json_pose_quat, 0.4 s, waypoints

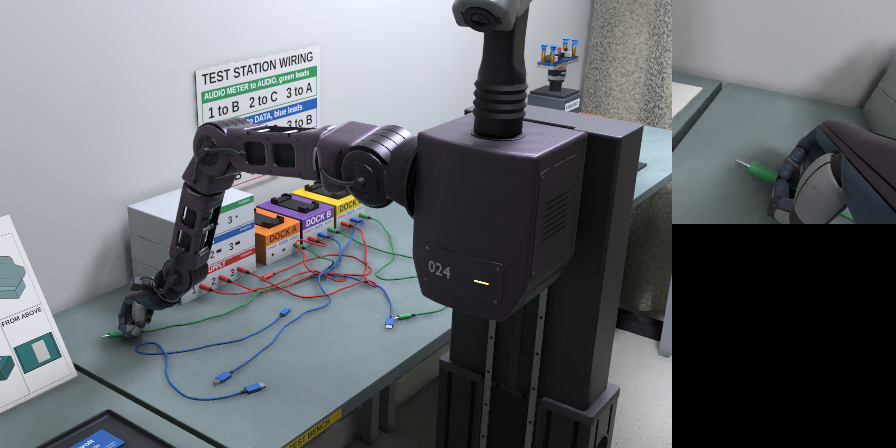R 144 -695 857, 43 -14 -89, -31 -95 0, 0, tips 14 30 91, 16 43 91, 6 38 53, -8 36 47, -19 35 43. Base. Camera 994 491 1642, -73 -58 -37, -63 78 1
{"arm": {"position": [0.144, -0.695, 0.857], "rotation": [0.036, 0.960, -0.154, 0.231], "gripper": 0.000, "thumb": [0.014, 0.030, 0.091], "index": [0.016, 0.043, 0.091], "middle": [0.006, 0.038, 0.053], "ring": [-0.008, 0.036, 0.047], "little": [-0.019, 0.035, 0.043]}, "base": [0.000, 0.000, 0.000]}

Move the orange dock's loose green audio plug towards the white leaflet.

{"arm": {"position": [0.144, -0.694, 0.850], "rotation": [0.037, 0.960, -0.154, 0.231], "thumb": [0.015, 0.037, 0.088], "index": [0.017, 0.038, 0.088], "little": [-0.018, 0.035, 0.043]}}
